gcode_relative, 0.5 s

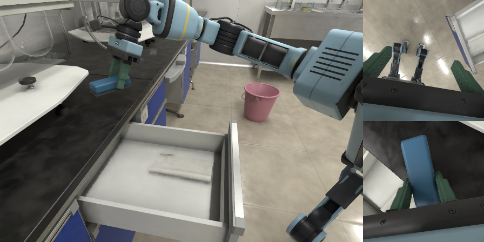R 564 -637 872, 41 6 -91, 13 -99 -1, 42. L 428 -59 1026, 0 0 -100, 0 -100 0, 110. Camera 727 -69 1111, -48 -68 -55, -82 57 2

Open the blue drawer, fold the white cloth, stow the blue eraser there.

T1 G91 G1 X-2.9 Y50.6 Z-0.1 A0.2 B0.4 C-10.9 S32.0
T2 G91 G1 X0.0 Y0.1 Z0.0
